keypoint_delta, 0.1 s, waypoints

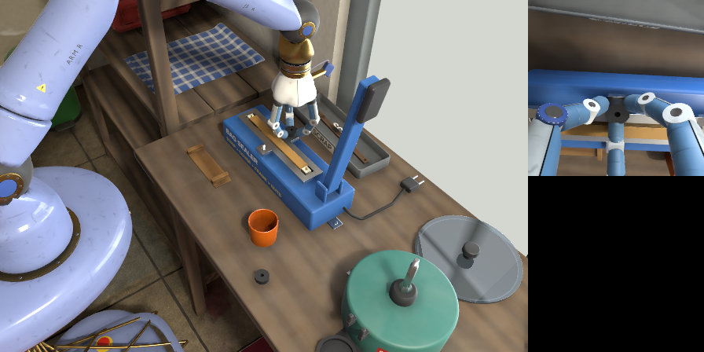R 59 674 775, -1 100 1, 13 1 -99, 20, tips 0 -17 146, 16 9 146, -16 9 146. Base. Camera 1562, 0 73 69, 100 0 0

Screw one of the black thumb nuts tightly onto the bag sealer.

R500502498524500477476500523t500509496i486494494m512492493 B500500500
